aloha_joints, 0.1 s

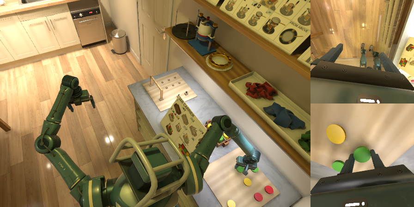R joints 104 46 116 94 81 53 77, 95 -651 44, 0 0 -100, 51 86 0, 48. L joints 114 35 -85 65 100 -115 33, 530 262 418, 0 0 -100, 0 -100 0, 110. Torso joints 473. Base. Camera -180 13 1274, 60 -15 -79, -23 -97 1
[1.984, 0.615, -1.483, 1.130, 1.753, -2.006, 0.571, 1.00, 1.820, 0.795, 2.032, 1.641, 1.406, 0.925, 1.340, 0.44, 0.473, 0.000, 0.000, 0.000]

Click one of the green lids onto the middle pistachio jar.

[1.984, 0.615, -1.483, 1.130, 1.753, -2.006, 0.571, 1.00, 1.859, 0.671, 1.959, 1.663, 1.361, 0.992, 1.453, 0.35, 0.473, 0.000, 0.000, 0.000]
